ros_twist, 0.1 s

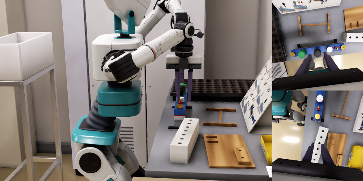R 319 -339 173, 0 0 -100, 100 -7 0, 30. L 319 -50 185, 0 0 -100, -7 -100 0, 54. Base. Camera 252 -1898 615, -7 96 -25, 100 7 -3

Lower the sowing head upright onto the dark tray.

right_twist: {linear: {x: 0.000, y: 0.000, z: 0.000}, angular: {x: 0.00, y: 0.00, z: 0.00}}
right_gripper: {position: 0.030}
left_twist: {linear: {x: -0.003, y: 0.004, z: -0.099}, angular: {x: 0.00, y: 0.00, z: 0.00}}
left_gripper: {position: 0.054}
cmd_vel: {linear: {x: 0.000, y: 0.000}, angular: {z: 0.00}}
